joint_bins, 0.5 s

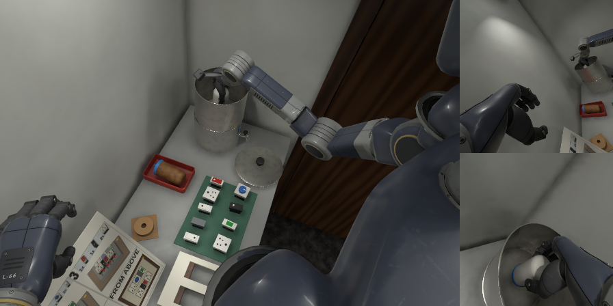R joints 14 45 -33 68 -2 -79 43, 648 -212 942, 0 0 -100, 89 -45 0, 43, tips 16 18 124, 21 75 125, 4 77 126, -13 70 121, -27 89 109. L joints 70 37 -4 119 88 -111 -26, 355 342 1184, 44 -25 -86, -75 43 -51, 43, tips 15 -18 124, 21 -76 125, 4 -76 125, -13 -77 122, -27 -79 110. Torso joints 652. Base. Camera 100 284 1638, 40 -43 -81, -64 -76 9

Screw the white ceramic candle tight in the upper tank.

105 145 131 96 102 97 207 75 128 131 126 128 126 127 128 127 128 128 127 128 128 128 128 128 128 128 128 128 128 128 115 128 128 128 128 128 128 128 128 128 128 128 128 128 128 128 128 128 128 128
